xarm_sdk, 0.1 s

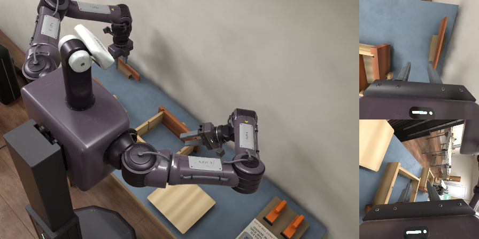R 399 -154 202, -53 69 -50, -30 39 87, 40. L 536 377 121, -1 0 -100, 100 -1 -1, 44. Base. Camera -322 -585 1367, 52 35 -78, 68 -72 13
right.set_servo_cartesian([399.2, -153.7, 201.7, 119.8, 0.2, -142.6])
right.set_gripper_position(308)
left.set_servo_cartesian([536.4, 377.0, 121.5, -179.7, 0.2, 89.6])
left.set_gripper_position(340)
base.move(0.0, 0.0, 0.0)

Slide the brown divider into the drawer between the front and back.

right.set_servo_cartesian([399.2, -153.8, 201.8, 119.8, 0.2, -142.6])
left.set_servo_cartesian([563.1, 427.7, 122.4, -180.0, -0.1, 89.6])
base.move(0.1, 0.0, 0.0)
